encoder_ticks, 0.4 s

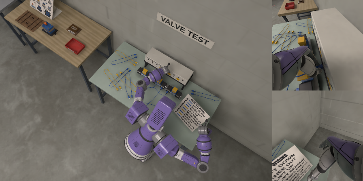R joints 92 72 -43 128 -102 108 -55, 417 -280 384, 27 46 -84, 39 -85 -34, 71, tips 16 -12 123, 15 105 124, 6 44 75, -10 40 66. L joints 81 45 -51 63 43 -91 131, 616 423 182, 47 -22 -85, 33 -85 41, 0, tips 15 -36 124, 16 -59 125, 7 -45 63, -11 -43 56. Torso joints 495. Base. Camera -373 -218 2198, 28 30 -91, 77 -64 2
3089,2867,1556,3507,888,3277,1421,71,16,-12,123,15,105,124,6,44,75,-10,40,66,2967,2555,1466,2764,2540,1013,3537,0,15,-36,124,16,-59,125,7,-45,63,-11,-43,56,495,0,0,2048

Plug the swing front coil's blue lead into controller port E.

3090,2861,1554,3502,884,3278,1420,71,16,-12,123,15,106,124,6,44,74,-10,41,66,2986,2526,1461,2710,2528,1025,3528,0,21,-62,112,21,-33,113,7,-45,63,-11,-43,56,495,0,0,2048
